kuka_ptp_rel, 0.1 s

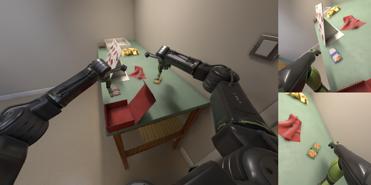R joints 90 48 -86 65 54 -78 67, 628 -443 984, 1 -1 -100, 67 -74 1, 96, tips 15 -37 107, 21 130 107, 4 130 108, -13 131 105, -31 125 84. L joints 84 1 -75 64 45 -82 61, 611 -56 983, 1 -1 -100, -100 0 -1, 96, tips 15 36 106, 21 -130 107, 4 -131 108, -12 -131 105, -30 -123 86. Torso joints 395. Base. Camera 91 -31 1373, 69 -30 -65, -40 -92 0

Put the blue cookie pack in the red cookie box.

R: PTP_REL {A1 0.11, A2 0.29, A3 0.01, A4 0.69, A5 -0.08, A6 -0.28, A7 0.30}
L: PTP_REL {A1 0.00, A2 0.32, A3 0.03, A4 0.72, A5 -0.03, A6 -0.26, A7 0.28}
SET_base({forward 18.3, left -10.1, turn_left -0.06})
